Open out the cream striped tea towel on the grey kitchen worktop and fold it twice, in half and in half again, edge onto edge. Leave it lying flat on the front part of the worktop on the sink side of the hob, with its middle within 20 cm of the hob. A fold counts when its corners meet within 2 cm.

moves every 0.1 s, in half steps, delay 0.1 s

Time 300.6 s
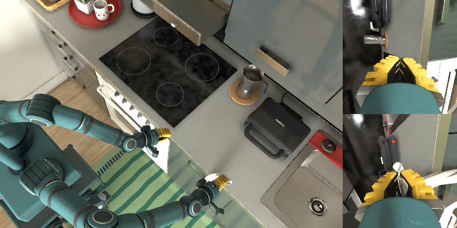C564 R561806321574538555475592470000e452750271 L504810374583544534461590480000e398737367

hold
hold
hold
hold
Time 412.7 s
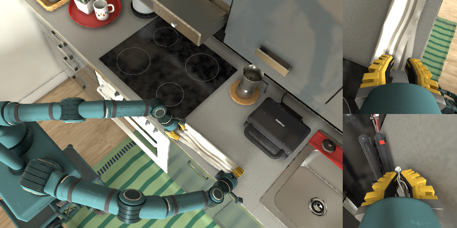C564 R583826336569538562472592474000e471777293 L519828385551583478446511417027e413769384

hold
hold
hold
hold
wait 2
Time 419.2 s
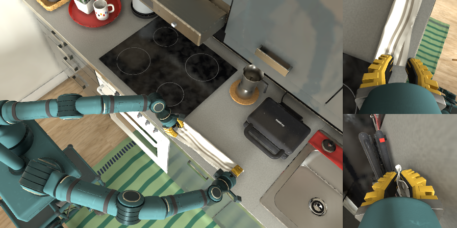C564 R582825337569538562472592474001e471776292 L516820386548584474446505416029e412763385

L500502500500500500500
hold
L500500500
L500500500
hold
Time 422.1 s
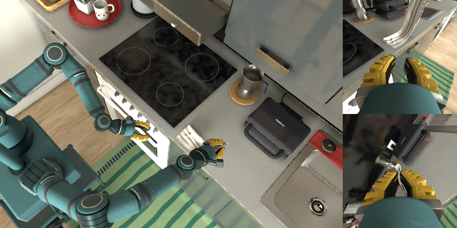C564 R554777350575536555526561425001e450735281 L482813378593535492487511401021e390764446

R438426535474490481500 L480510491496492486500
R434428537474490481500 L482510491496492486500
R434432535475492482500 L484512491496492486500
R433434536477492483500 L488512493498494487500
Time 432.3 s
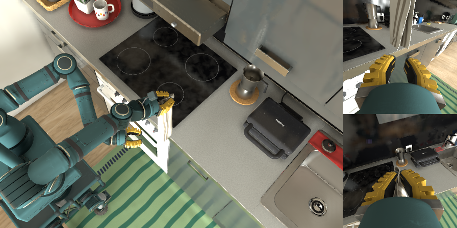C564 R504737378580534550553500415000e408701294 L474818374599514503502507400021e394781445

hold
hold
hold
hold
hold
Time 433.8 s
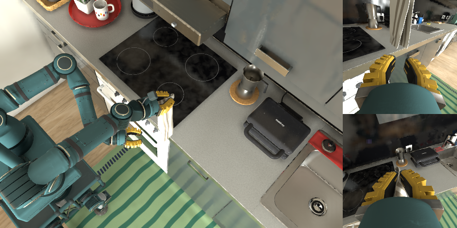C564 R504737378580534550553500415000e408701294 L474818374599514503502507400021e394781445

hold
hold
hold
hold
hold
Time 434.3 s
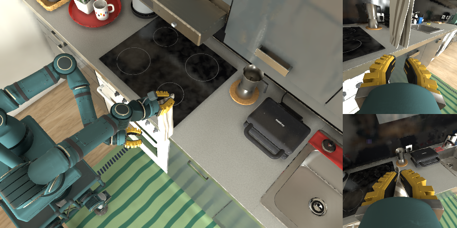C564 R504737378580534550553500415000e408701294 L474818374599514503502507400021e394781445

hold
hold
hold
hold
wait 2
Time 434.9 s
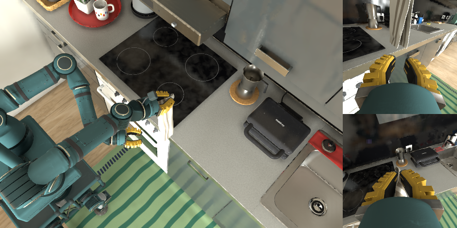C564 R504737378580534550553500415000e408701294 L474818374599514503502507400021e394781445

hold
hold
hold
hold
hold
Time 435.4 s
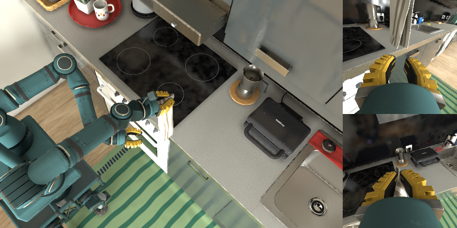C564 R504737378580534550553500415000e408701294 L474818374599514503502507400021e394781445

hold
hold
hold
hold
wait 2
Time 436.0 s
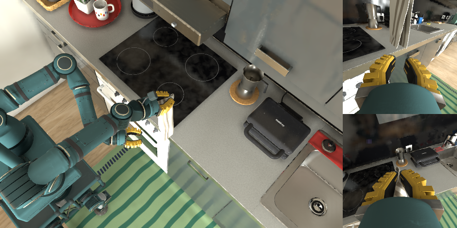C564 R504737378580534550553500415000e408701294 L474818374599514503502507400021e394781445

hold
hold
hold
hold
hold
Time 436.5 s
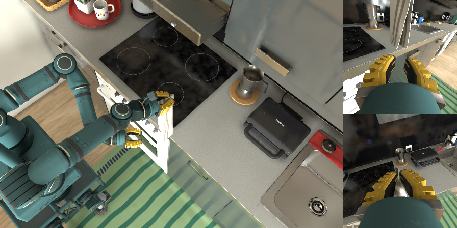C564 R504737378580534550553500415001e408701294 L474818374599514503502507400021e394781445

hold
hold
hold
hold
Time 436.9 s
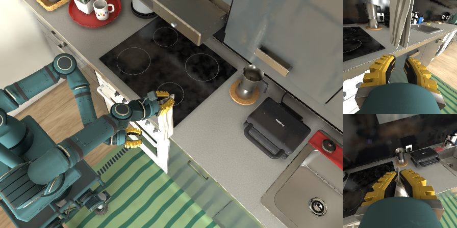C564 R504737378580534550553500415001e408701294 L474818374599514503502507400021e394781445

hold
hold
hold
hold
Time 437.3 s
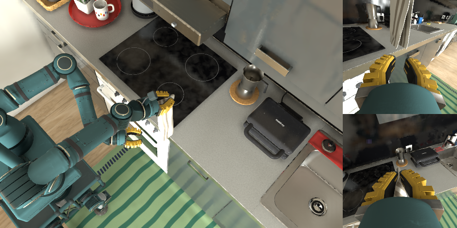C564 R504737378580534550553500415001e408701294 L474818374599514503502507400021e394781445

hold
hold
hold
hold
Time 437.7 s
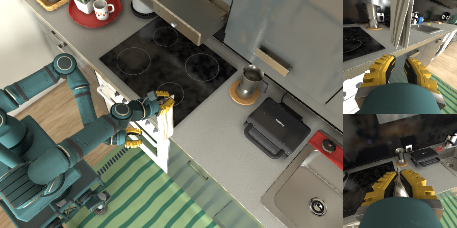C564 R504737378580534550553500415001e408701294 L474818374599514503502507400021e394781445

hold
hold
hold
hold
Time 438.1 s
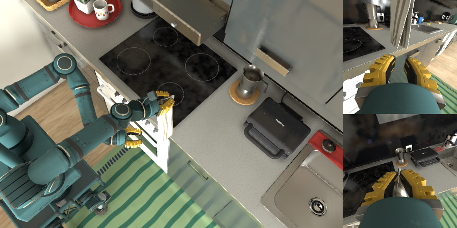C564 R504737378580534550553500415001e408701294 L474818374599514503502507400021e394781445

hold
hold
L504502500500494500495
L510502499500488500500
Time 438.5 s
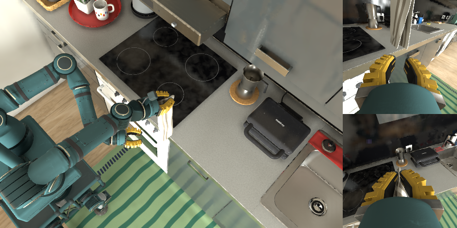C564 R504737378580534550553500415001e408701294 L474818374599514503502507400021e394781445

L520502497500480500500
L525500495500472500500
L530502496500466500500
L530502496500464500500
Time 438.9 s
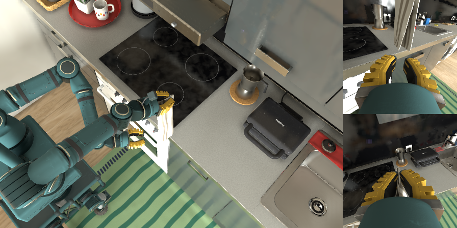C564 R504737378580534550553500415001e408701294 L478818374598514516515507401018e398784439

L530502496500466500500
L529502497500468500500
L527500501500476500500
L524500506500484500500
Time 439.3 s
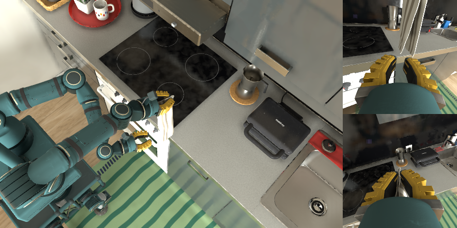C564 R504737378580534550553500415001e408701294 L484819373591514539538507408018e405788428

L524500511500490500500
L523500512
L523500512500498500500
L523500512500498500500
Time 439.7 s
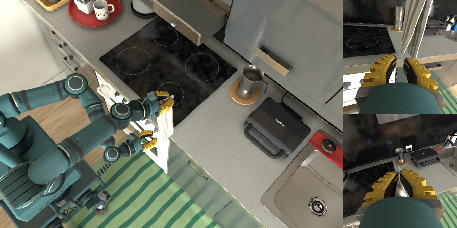C564 R504737378580534550553500415001e408701294 L489819375588514546546507411018e407789423

L523500512500496500500
L523500512
L521500511500498500500
L518500512500498500500
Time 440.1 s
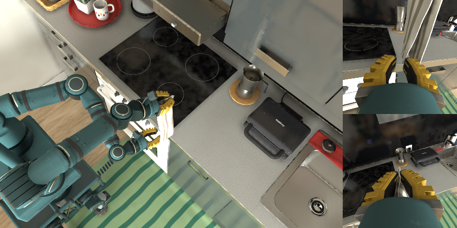C564 R504737378580534550553500415001e408701294 L494819378586514548548507412018e407789422

L516500509
L511500506
hold
hold
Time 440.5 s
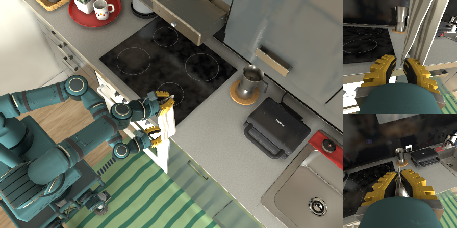C564 R504737378580534550553500415001e408701294 L497819380586514549549507413018e407789422

hold
hold
hold
hold
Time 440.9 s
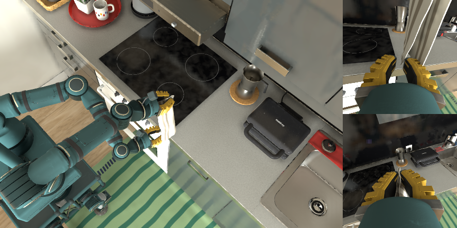C564 R504737378580534550553500415001e408701294 L497819380586514549549507413018e407789422

hold
hold
hold
hold
hold
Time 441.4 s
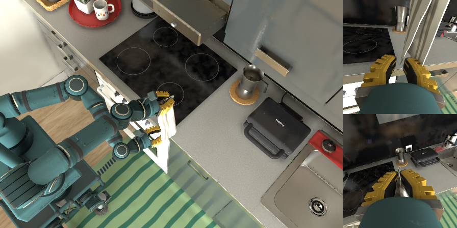C564 R504737378580534550553500415001e408701294 L497819380586514549549507413018e407789422

hold
hold
hold
hold
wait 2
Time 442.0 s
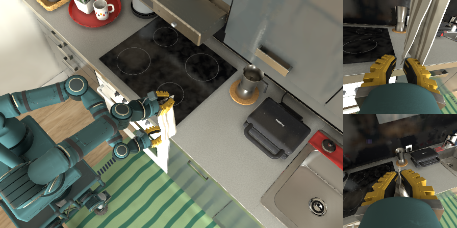C564 R504737378580534550553500415001e408701294 L497819380586514549549507413018e407789422

hold
hold
hold
hold
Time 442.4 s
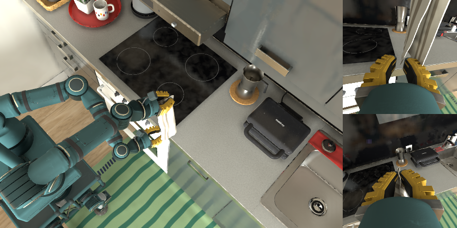C564 R504737378580534550553500415001e408701294 L497819380586514549549507413018e407789422

hold
hold
hold
hold
hold
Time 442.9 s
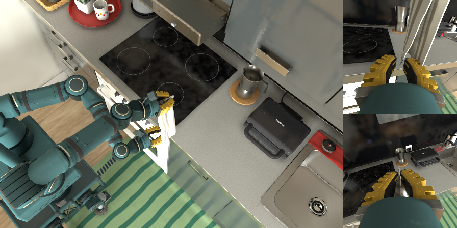C564 R504737378580534550553500415001e408701294 L497819380586514549549507413018e407789422

hold
hold
hold
hold
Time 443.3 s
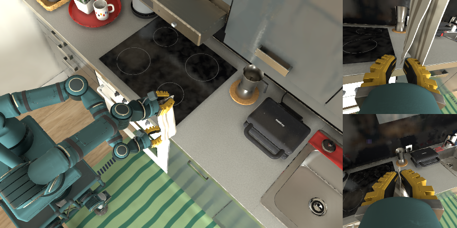C564 R504737378580534550553500415001e408701294 L497819380586514549549507413018e407789422

hold
hold
hold
hold
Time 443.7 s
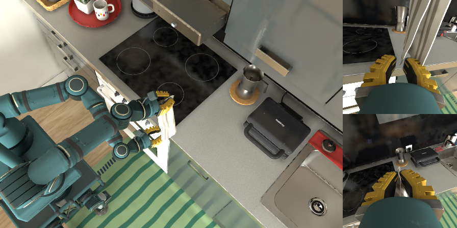C564 R504737378580534550553500415001e408701294 L497819380586514549549507413018e407789422

hold
hold
hold
hold
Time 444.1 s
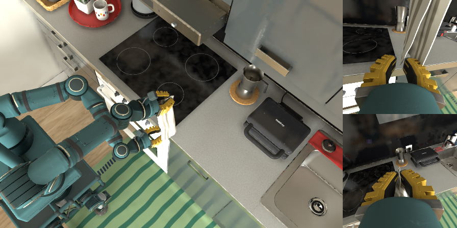C564 R504737378580534550553500415001e408701294 L497819380586514549549507413018e407789422

hold
hold
hold
hold
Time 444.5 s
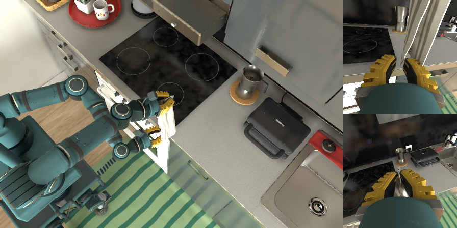C564 R504737378580534550553500415001e408701294 L497819380586514549549507413018e407789422

hold
hold
hold
hold
hold
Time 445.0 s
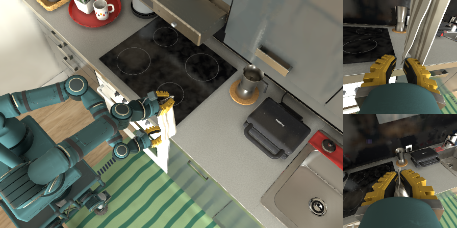C564 R504737378580534550553500415001e408701294 L497819380586514549549507413018e407789422

hold
hold
hold
hold
hold
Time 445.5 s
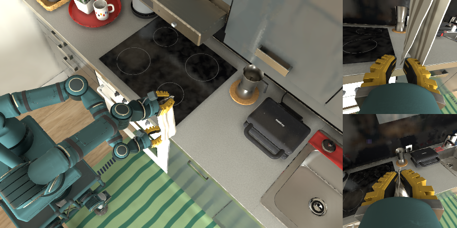C564 R504737378580534550553500415001e408701294 L497819380586514549549507413018e407789422

hold
hold
hold
hold
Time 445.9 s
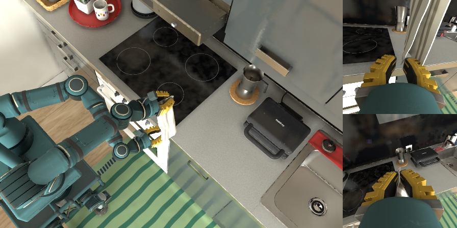C564 R504737378580534550553500415001e408701294 L497819380586514549549507413018e407789422

hold
hold
hold
hold
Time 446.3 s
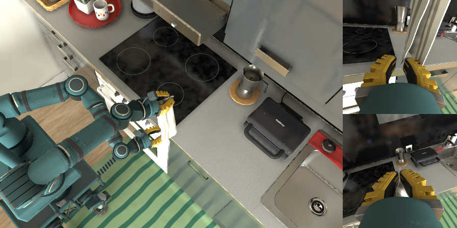C564 R504737378580534550553500415001e408701294 L497819380586514549549507413018e407789422

hold
hold
hold
hold
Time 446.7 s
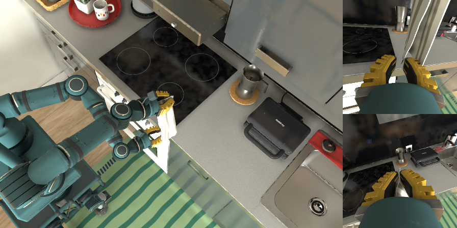C564 R504737378580534550553500415001e408701294 L497819380586514549549507413018e407789422

hold
hold
hold
hold
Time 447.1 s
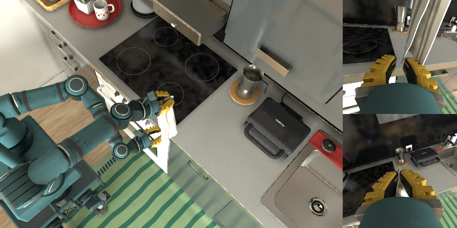C564 R504737378580534550553500415001e408701294 L497819380586514549549507413018e407789422

hold
hold
hold
hold
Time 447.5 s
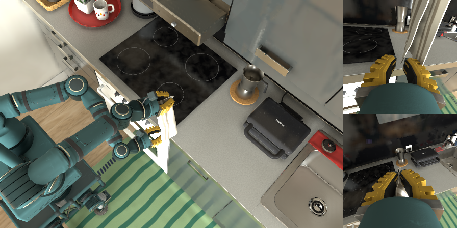C564 R504737378580534550553500415001e408701294 L497819380586514549549507413018e407789422

hold
hold
hold
hold
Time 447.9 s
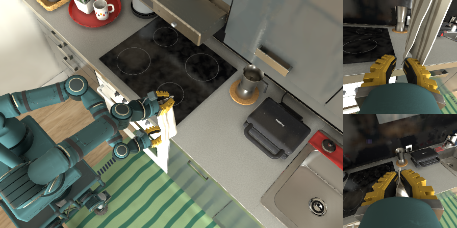C564 R504737378580534550553500415001e408701294 L497819380586514549549507413018e407789422

hold
hold
hold
hold
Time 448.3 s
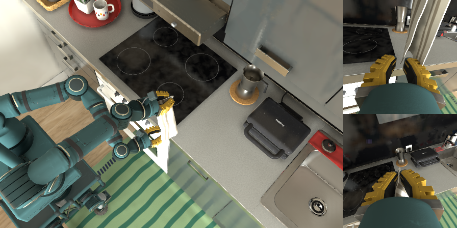C564 R504737378580534550553500415001e408701294 L497819380586514549549507413018e407789422

L501500503500502500500
L499500502500506500500
L498500504500512500500
L498500504500516500500
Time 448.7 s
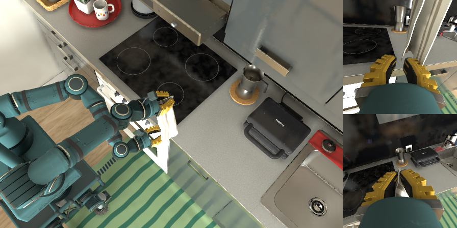C564 R504737378580534550553500415001e408701294 L497819380587514547546507412018e407789423

L500498504500518500500
L500498504500518500500
L499500502500516500500
L499500502500512500500
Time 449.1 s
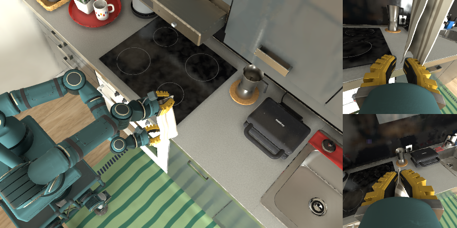C564 R504737378580534550553500415001e408701294 L497819381592514536535507407018e405787428

hold
hold
hold
hold
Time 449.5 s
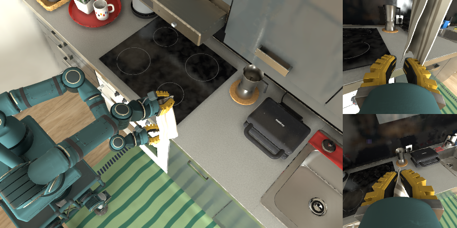C564 R504737378580534550553500415001e408701294 L497818381594514532531507405018e403787430

hold
hold
hold
hold
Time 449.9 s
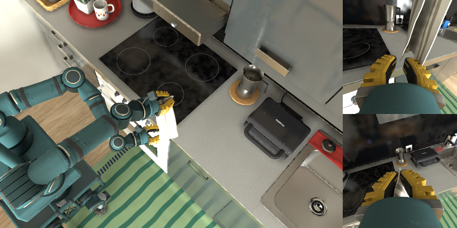C564 R504737378580534550553500415001e408701294 L497818381594514532531507405018e403787430

hold
hold
hold
hold
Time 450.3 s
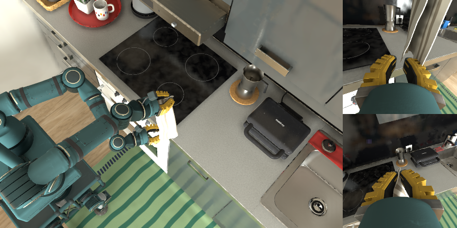C564 R504737378580534550553500415001e408701294 L497819381594514532531507405018e403787430

hold
hold
hold
hold
hold
